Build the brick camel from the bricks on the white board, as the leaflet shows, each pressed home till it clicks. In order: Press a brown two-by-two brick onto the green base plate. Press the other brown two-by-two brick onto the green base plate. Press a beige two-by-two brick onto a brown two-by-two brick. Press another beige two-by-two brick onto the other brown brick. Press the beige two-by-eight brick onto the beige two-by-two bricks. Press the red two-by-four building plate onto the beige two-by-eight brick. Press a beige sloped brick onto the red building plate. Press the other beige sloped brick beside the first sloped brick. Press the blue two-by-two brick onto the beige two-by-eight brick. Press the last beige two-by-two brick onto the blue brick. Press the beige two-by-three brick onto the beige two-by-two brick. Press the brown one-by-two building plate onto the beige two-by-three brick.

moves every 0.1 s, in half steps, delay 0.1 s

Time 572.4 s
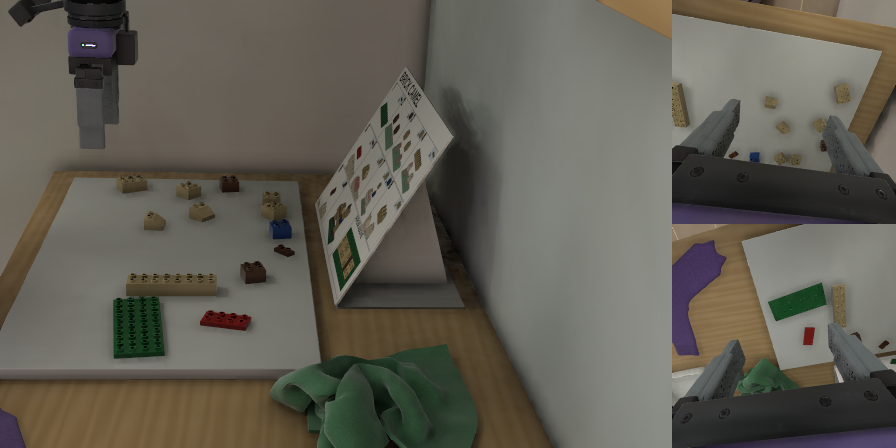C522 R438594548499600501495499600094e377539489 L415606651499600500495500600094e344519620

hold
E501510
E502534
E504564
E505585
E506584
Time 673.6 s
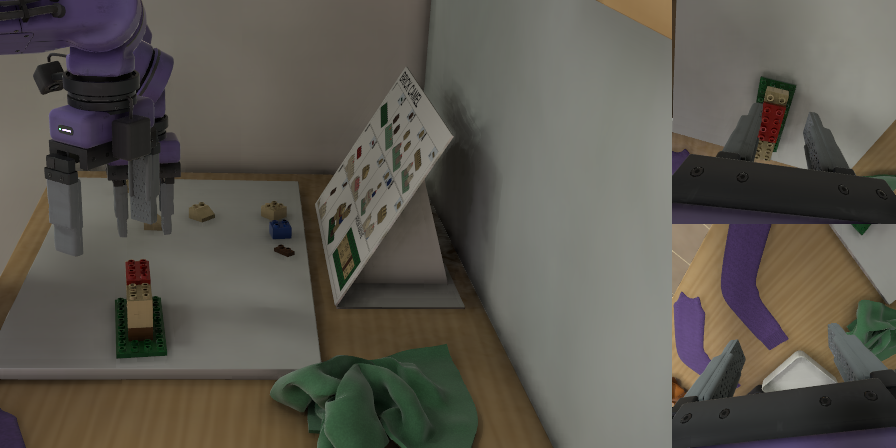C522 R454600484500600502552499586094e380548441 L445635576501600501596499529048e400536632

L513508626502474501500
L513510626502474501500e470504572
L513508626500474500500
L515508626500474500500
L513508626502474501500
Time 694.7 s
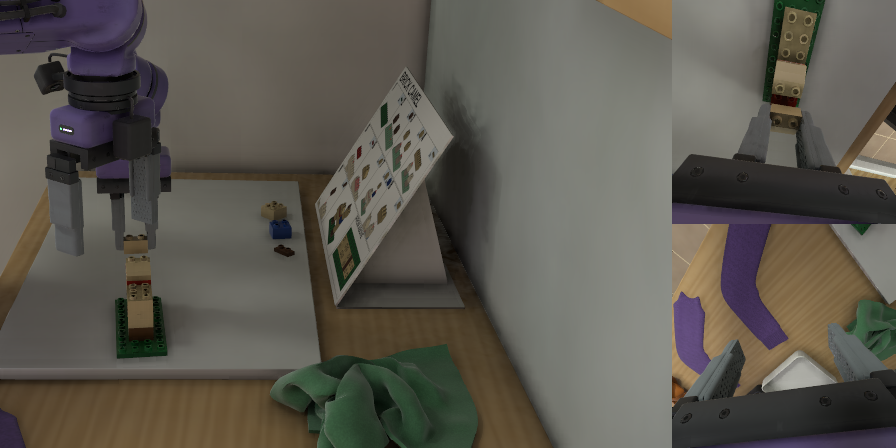C522 R454600484500600501552499586094e380548441 L443639570500600499402500479031e389529601

hold
hold
hold
L502506494
L504512489
L507514487
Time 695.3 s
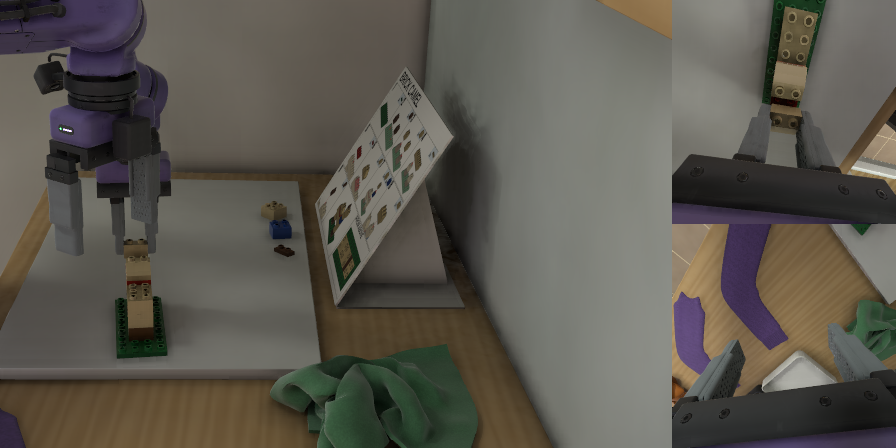C522 R454600484500600501552499586094e380548441 L443640570500600499402500479031e389529601

L506512489
L505506493
hold
hold
hold
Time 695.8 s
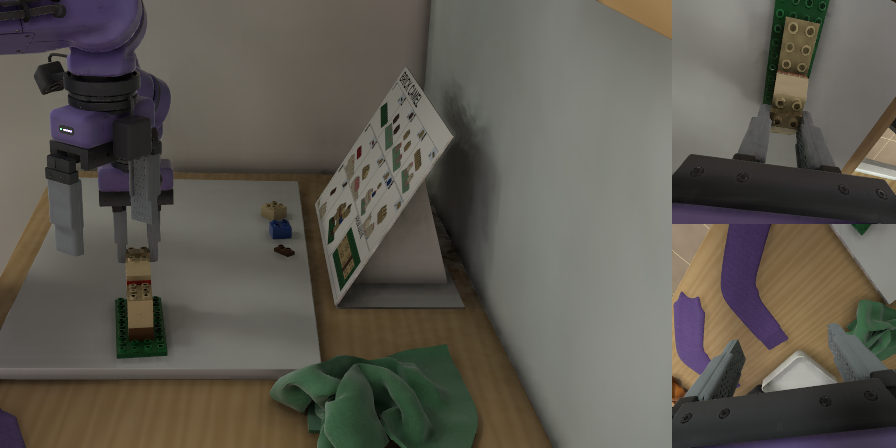C522 R454600484500600501552499586094e380548441 L444642568500600499402500479031e391531599

L498502499
L499504497e507504505
L499508497
L499508497e513506511
L499510497
L498514499
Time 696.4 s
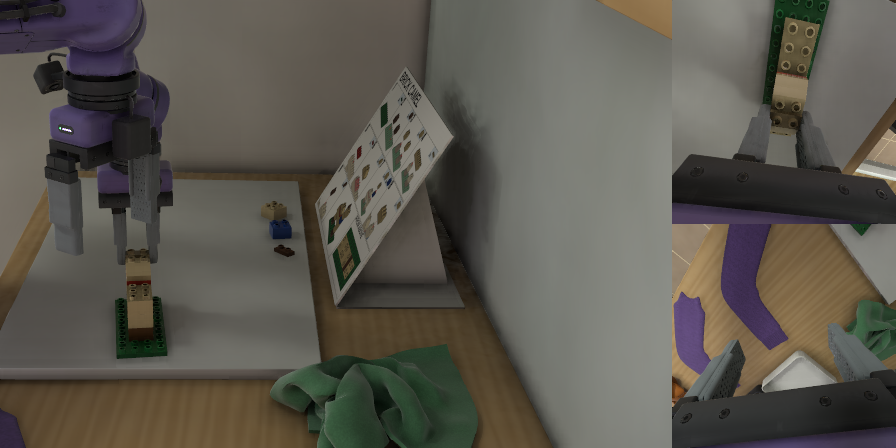C522 R454600484500600501552499586094e380548441 L444643568500600499402500479031e391531600

L498516499
L498518499
L498520499
L498522499
L498522499
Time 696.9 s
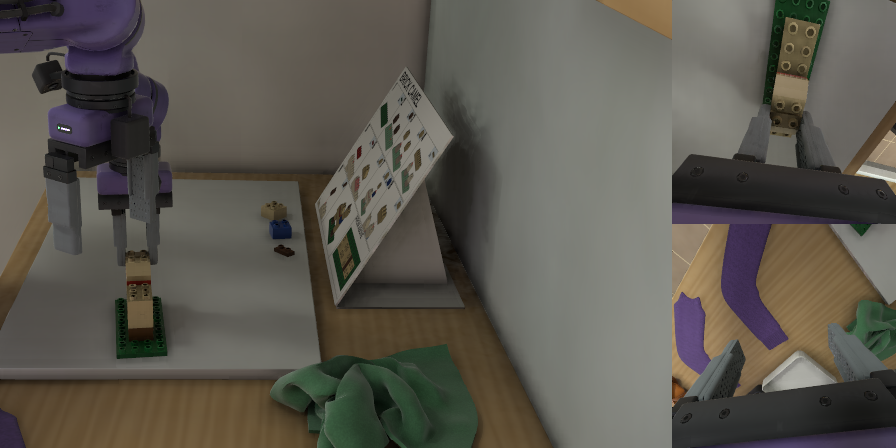C522 R454600484500600501552499586094e380548441 L444643568501600498402500479031e392531601

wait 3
L498522499
L498524499
L499526497
L499528497
hold
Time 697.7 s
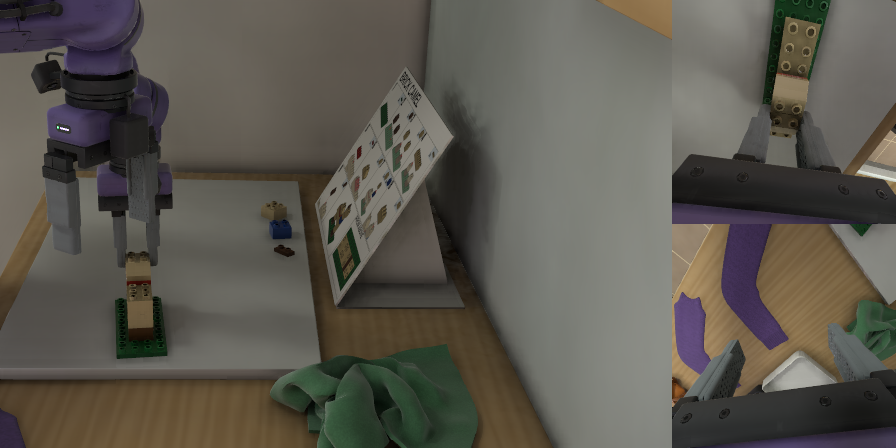C522 R453600484500600501552499586094e380548441 L444644568501600499402500479031e393532601

hold
L499516497
L497506497501500503518
L497504497
hold
hold
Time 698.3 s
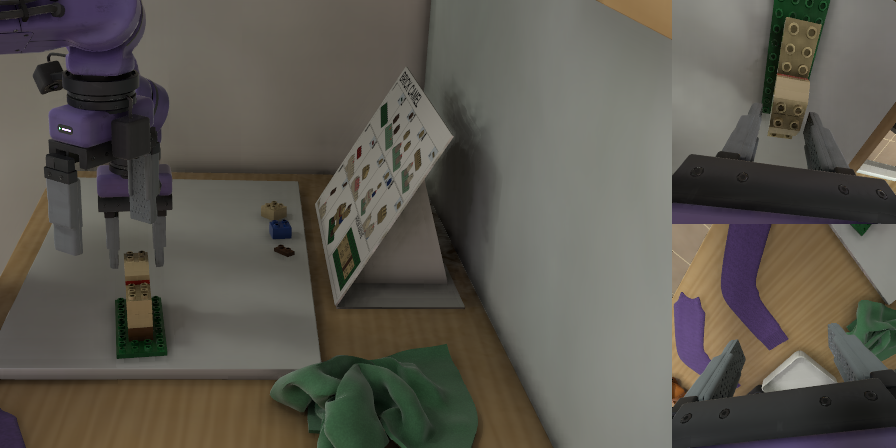C522 R454600484500600501552499586094e380548441 L444645567500600499402500479049e392532600

hold
hold
hold
hold
hold
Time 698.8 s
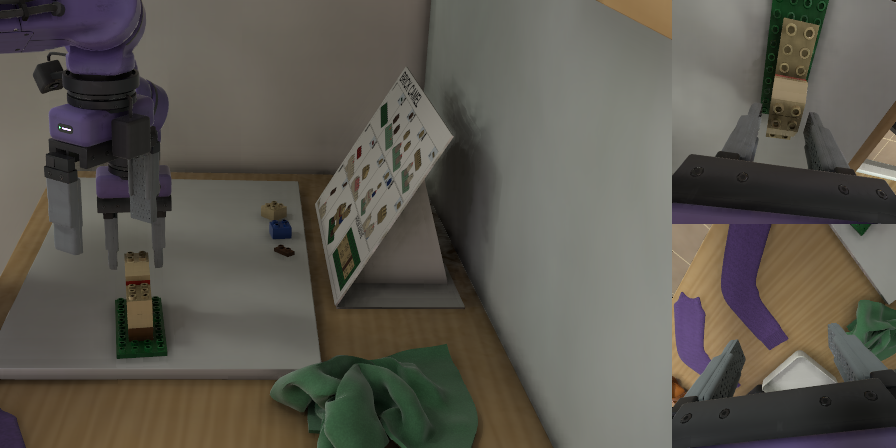C522 R454600484500600501552499586094e380548441 L444644567500600499402500479049e392532600

hold
L500492500
L500484500
L500468500e488486515
L501454503
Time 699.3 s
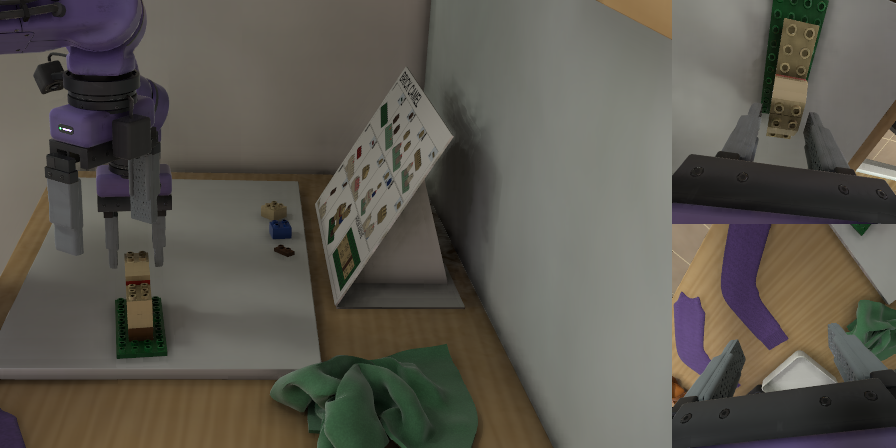C522 R454600484500600501552499586094e380548441 L444643567500600499402500479049e392532600

L505438515500508500500
L515430529500516500500
L529444551500528500500
L541466570500538500500
L549490583500544500500
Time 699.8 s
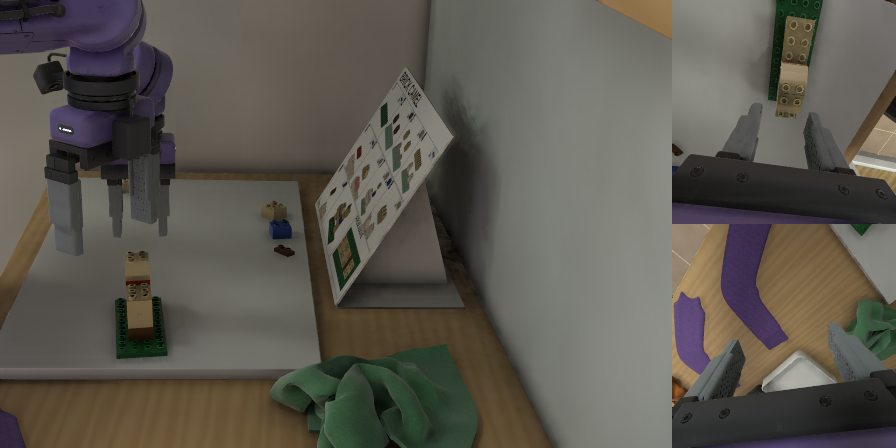C522 R454600484500600502552499586094e380548441 L446632570500600499401500486049e389527606

L551504588500548500500e535516576
L551508588500548500500
L549510588500548500500
L549510588500548500500
L550512586500548500500
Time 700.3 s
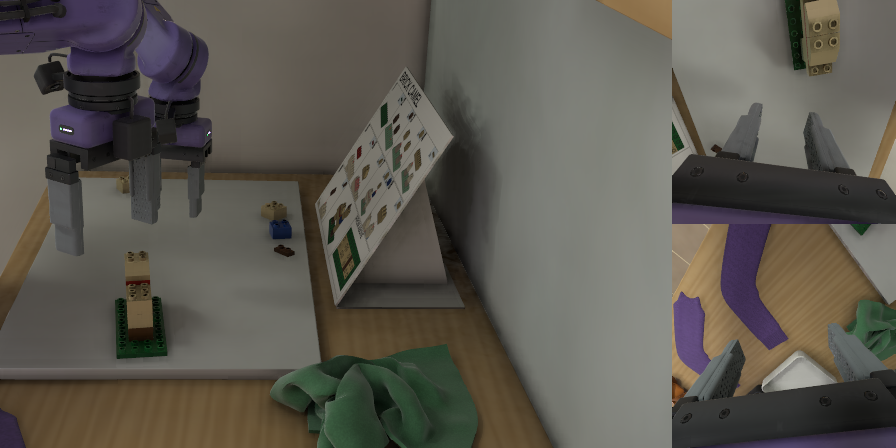C522 R454600484500600502552499586094e380548441 L455632587499600499401500517049e394530621

L550512586502548501500
L551514588503548499500e525534566
L551512590501548498500
L550512592501548498500
L551512590500546500500
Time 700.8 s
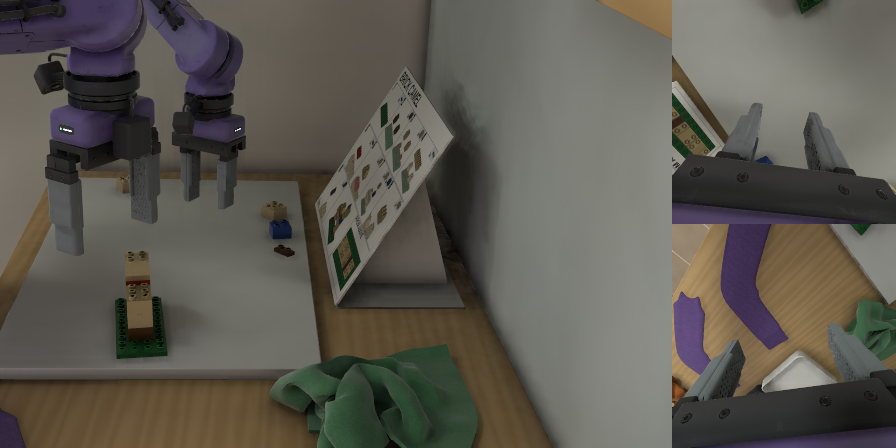C522 R454600484500600502552499586094e380548441 L465634603499600499412500548049e400536634

L551512588500546500500
L552510586500548500500
L552508586501548498500
L551508588501548498500e517550548
L549510590503548499500
